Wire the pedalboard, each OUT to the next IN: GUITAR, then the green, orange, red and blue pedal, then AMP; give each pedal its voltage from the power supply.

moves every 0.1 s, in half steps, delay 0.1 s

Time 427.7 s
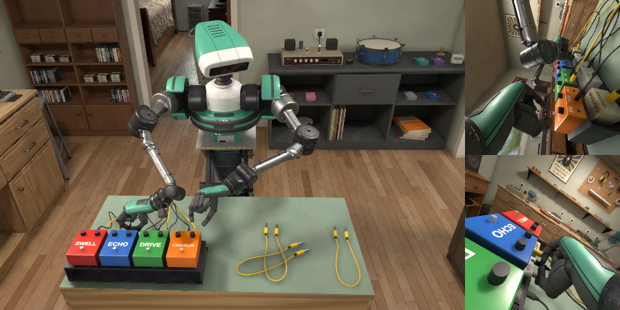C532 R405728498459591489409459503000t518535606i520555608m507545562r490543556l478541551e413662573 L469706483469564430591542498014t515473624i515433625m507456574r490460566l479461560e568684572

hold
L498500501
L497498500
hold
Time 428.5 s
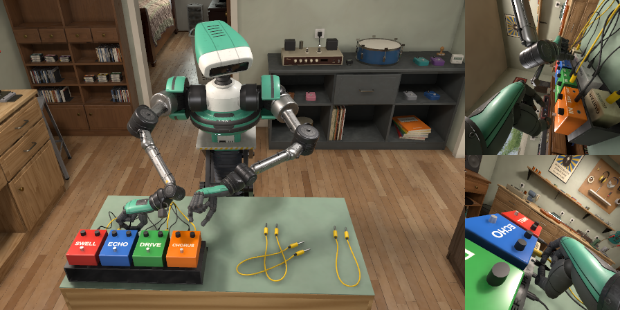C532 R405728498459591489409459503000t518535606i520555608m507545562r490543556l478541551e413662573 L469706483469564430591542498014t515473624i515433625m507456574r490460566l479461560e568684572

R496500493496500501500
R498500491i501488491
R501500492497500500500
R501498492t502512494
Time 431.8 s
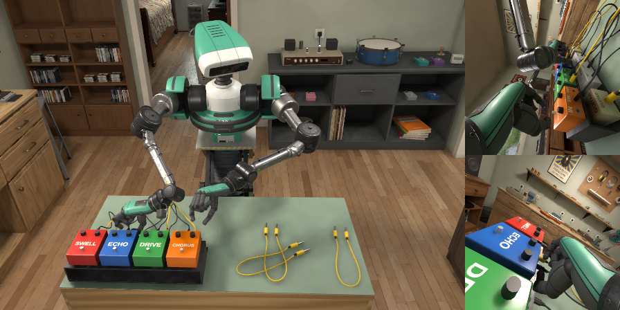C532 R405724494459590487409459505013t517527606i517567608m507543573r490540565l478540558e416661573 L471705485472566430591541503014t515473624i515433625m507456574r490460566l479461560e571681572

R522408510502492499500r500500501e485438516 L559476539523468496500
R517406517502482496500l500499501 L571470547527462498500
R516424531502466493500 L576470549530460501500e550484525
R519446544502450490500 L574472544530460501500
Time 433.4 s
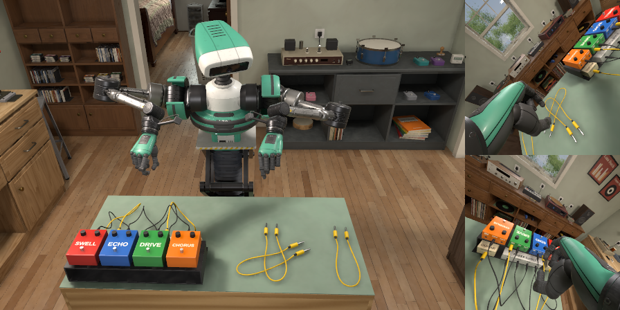C532 R427685527506598483479485403013t517527606i517567608m507543574r490540566l479539560e367646620 L530685522498599485529515595014t515473624i515433625m507456574r490460566l479461560e605669599

R515484527510462499500 L543486526512478514500
R510488518507472499500e496500514 L532488520509484511500
R506492510503484500500 L519494510
L505496503
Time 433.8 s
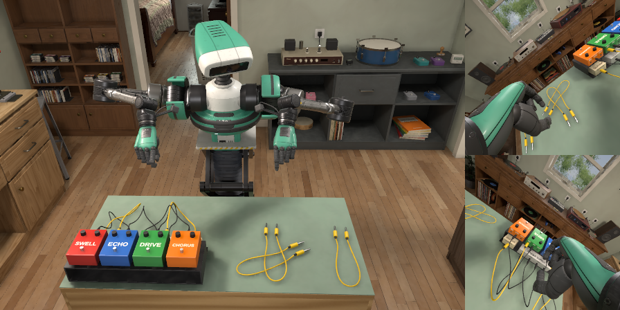C532 R430682532509599491502491400013t517527606i517567608m507543574r490540566l479539560e366647623 L537682528491599491514510599014t515473624i515433625m507456574r490460566l479461560e608668604

R500500500
hold
hold
hold
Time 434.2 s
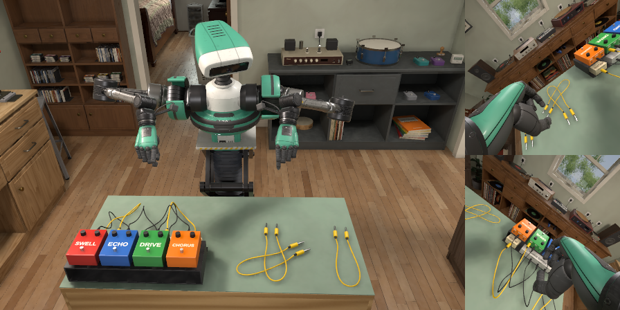C532 R430682533509599491505491401013t517527606i517567608m507543574r490540566l479539560e366647623 L538682528490599492513509599014t515473624i515433625m507456574r490460566l479461560e609668605

hold
L503500500
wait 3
B500503505
B501513519
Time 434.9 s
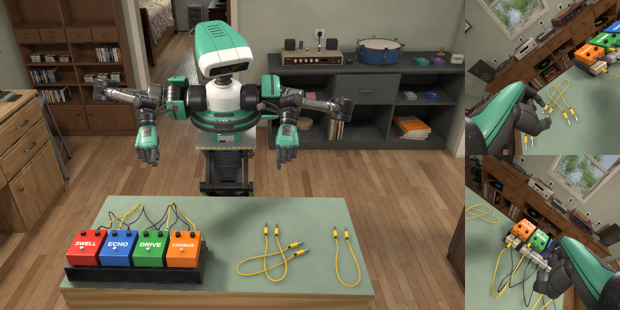C532 R431682533509599491505491401013t517527606i517567608m507543574r490540566l479539560e367647622 L538682528491599492513509599014t515473624i515433625m507456574r490460566l479461560e610668606

B503526536
B503537550
B503541556
B503538553
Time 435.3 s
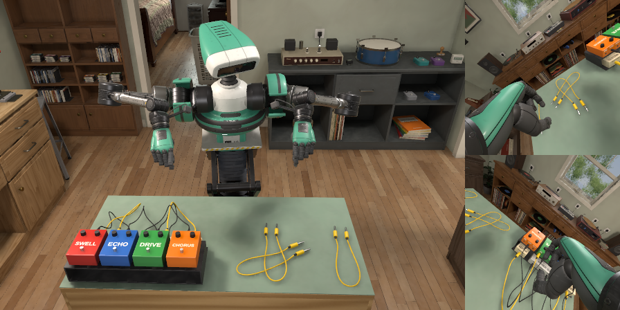C532 R450682527511599492514491401013t517527606i517567608m507543574r490540566l479539560e379647610 L558682532492599491504509600014t515473624i515433625m507456574r490460566l479461560e622668615

B503529541
B501517524
hold
hold
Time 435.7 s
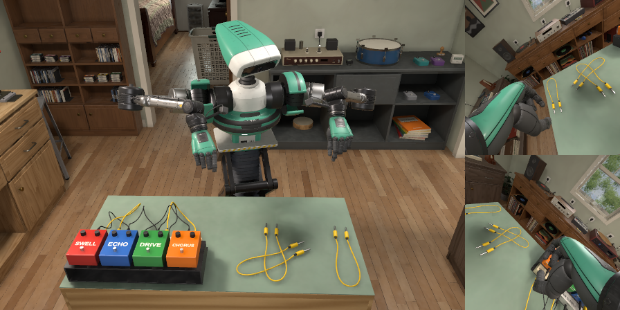C532 R481682522510599494526491404013t517527606i517567608m507543574r490540566l479539560e398647596 L588682541492599490492509599014t515473624i515433625m507456574r490460566l479461560e639668631

hold
hold
hold
hold
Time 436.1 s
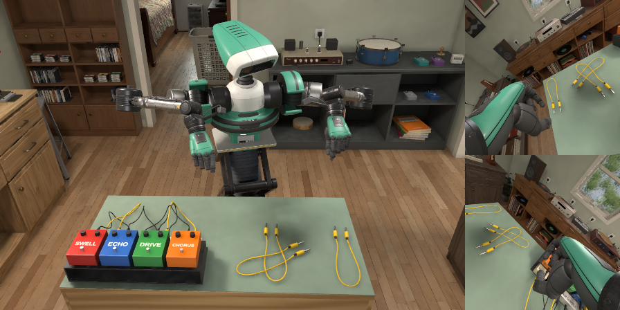C532 R480682522511599494526491404013t517527606i517567608m507543574r490540566l479539560e397647596 L586682540493599490492509599014t515473624i515433625m507456574r490460566l479461560e638668631

hold
hold
hold
hold
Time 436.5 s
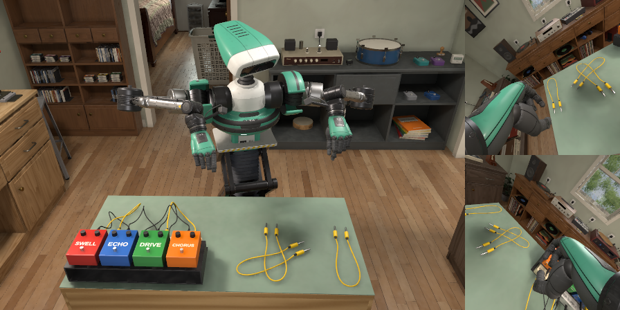C532 R480682522511599494526491404013t517527606i517567608m507543574r490540566l479539560e397647596 L586682540492599490492509599014t515473624i515433625m507456574r490460566l479461560e639668631

R520510496500490500500t500499500i500502500
R540524492501478502500t500497500i500503500
R562538487504464502500t499495500i499504500
R580548480504456502500t500497500
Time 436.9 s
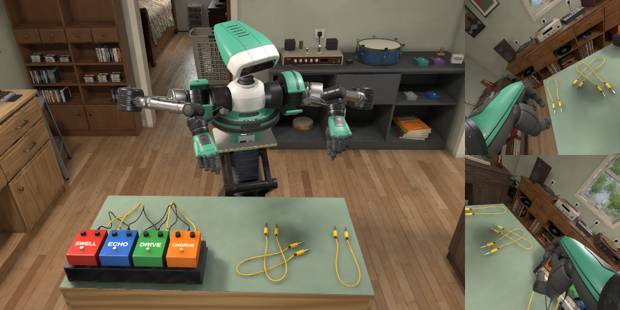C532 R484685521511599495533492406015t517526606i517569608m507543574r490540566l479539560e399646594 L586682541492599490492509599014t515473624i515433625m507456574r490460566l479461560e638668631

R593558476504448502500t499494500i499506500
R601562477504442502500t500498500i500503500e570494428
R606562476503440500500t499493502i499507501
R607562475501442502500t500497501i500503500
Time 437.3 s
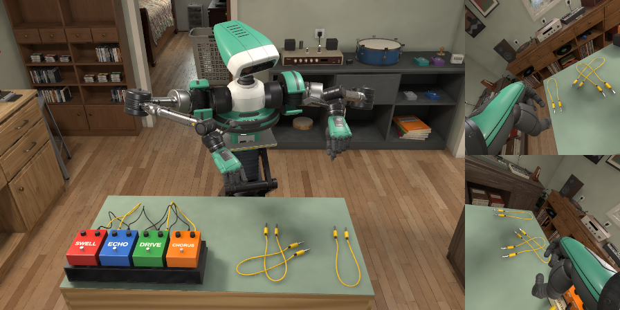C532 R503696517509600503565496424024t516520606i516574608m507543574r490540566l479539560e411644580 L586682540493599490492509599014t515473624i515433625m507456574r490460566l479461560e638668631

R606568476501446502500t499492506i499507506
R600578478501450502500t499497501i499502501
R591590483501458502500t499495506i499506507e595558448
R580596489500468500500i500503504
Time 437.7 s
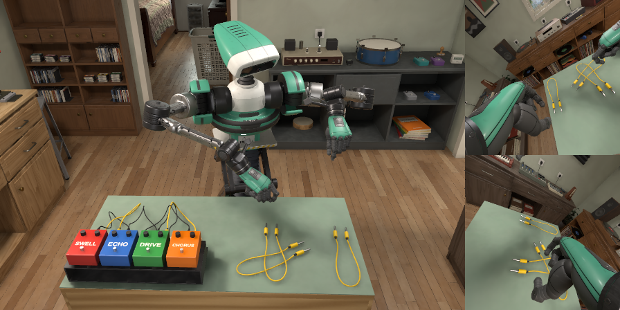C532 R525711512504600508590500456034t516513611i515581612m507543574r490540566l479539560e431653564 L586682540493599490492509599014t515473624i515433625m507456574r490460566l479461560e638668631

R564592492499478498500t500497505i500504506
R547586494499488498500i500501502
R529568491497494500500t500498502
R516548494
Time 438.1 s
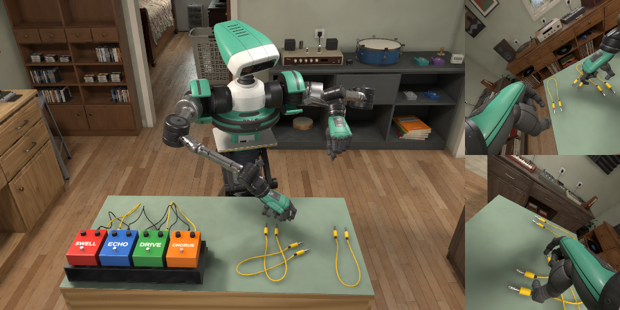C532 R540732510502600509596500473040t515510616i515585618m507543574r490540566l479539560e449668558 L586682540493599490492509599014t515473624i515433625m507456574r490460566l479461560e638668631

R506526498
hold
hold
hold
